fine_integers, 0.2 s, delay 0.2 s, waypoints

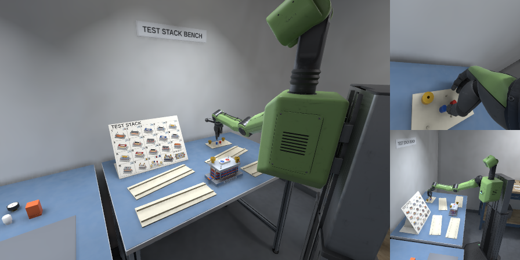R 560 -635 64, -3 -2 -100, 32 -95 1, 37, tips 15 21 125, 24 72 125, 7 73 125, -10 40 66. Base. Camera 48 558 559, 48 -81 -32, -86 -51 1
55975,-63549,6433,30881,5057,-474,3677,1532,2102,12459,2351,7237,12511,650,7320,12498,-1002,4013,6566,0,0,0

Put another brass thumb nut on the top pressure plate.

55763,-63767,6452,30855,5024,-539,3711,1460,2006,12459,2326,7242,12514,651,7304,12493,-1004,4012,6576,-7,0,549
